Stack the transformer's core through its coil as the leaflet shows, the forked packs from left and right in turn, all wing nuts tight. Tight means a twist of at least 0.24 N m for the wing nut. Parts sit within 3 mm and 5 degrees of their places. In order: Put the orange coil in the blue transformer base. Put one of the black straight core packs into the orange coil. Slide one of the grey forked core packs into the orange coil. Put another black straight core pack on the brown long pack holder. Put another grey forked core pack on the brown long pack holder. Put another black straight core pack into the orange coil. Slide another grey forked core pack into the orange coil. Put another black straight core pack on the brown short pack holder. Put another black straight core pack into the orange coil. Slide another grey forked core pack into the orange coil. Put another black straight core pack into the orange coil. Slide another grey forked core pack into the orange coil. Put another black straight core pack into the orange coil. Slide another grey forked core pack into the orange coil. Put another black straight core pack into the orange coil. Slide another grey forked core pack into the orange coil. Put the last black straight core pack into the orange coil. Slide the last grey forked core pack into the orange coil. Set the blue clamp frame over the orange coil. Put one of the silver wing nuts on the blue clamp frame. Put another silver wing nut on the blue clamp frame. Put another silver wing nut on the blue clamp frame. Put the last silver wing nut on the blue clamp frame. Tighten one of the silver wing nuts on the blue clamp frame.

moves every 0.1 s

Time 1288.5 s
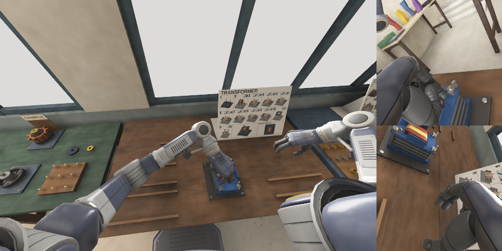C550 R613630324500600500403500526060t515509624i524584625m506585625r490540566l479539560e617595251 L535640295514595474437529572000t521456580i517452624m506456575r490460566l478461560e450616292

L500507499
L500505498
L501502498
L502501497
L502501497
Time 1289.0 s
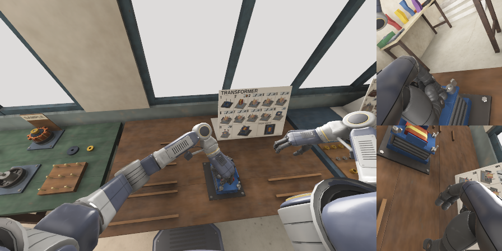C550 R613630324500600500403500526060t515509624i524584625m506585625r490540566l479539560e617595251 L536642294514595474437529572000t521456580i518455623m506456575r490460566l478461560e450616291

L502501497
L502501496
L503501496
L503501496i499495502
L503501496i498493503
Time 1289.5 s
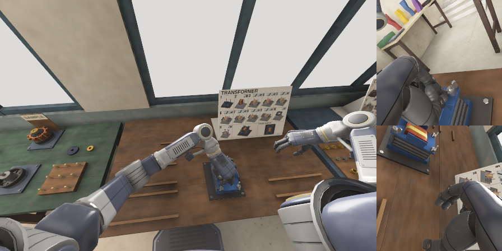C550 R613630324500600500403500526060t515509624i524584625m506585625r490540566l479539560e617595251 L537642294514595474437529572000t521456580i518459622m506456575r490460566l478461560e451616291

L503501495i498491503
L503501495
L504501494i498492503
L505500493500502500500i498491503
L505500493500503500500
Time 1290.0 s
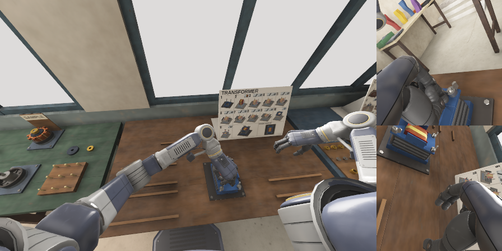C550 R613630324500600499403500526060t515509624i524584625m506585625r490540566l479539560e618595250 L538642293514595474438529573000t521457581i519461621m506456575r490460566l478461560e452616291

L505501493500504500500i497487505
L506501493500505500500i497485505
L506501492500505500500i497483506
L506501492500505499500i496480507
L506502492500505499500i496476509
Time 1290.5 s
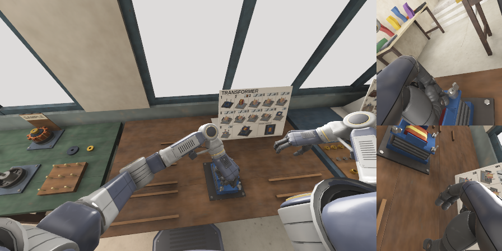C550 R613630324500600499403500526060t515509624i524584625m506585625r490540566l479539560e618595250 L539642292512595472445529578000t521457581i520467617m506456575r490460566l478461560e455614293

L507502492500505500500i495474509
L507502492500505500500i494470511
L507502491500505500500i494467511
L508502490500505500500i494468512
L509502489500505499500i494467512
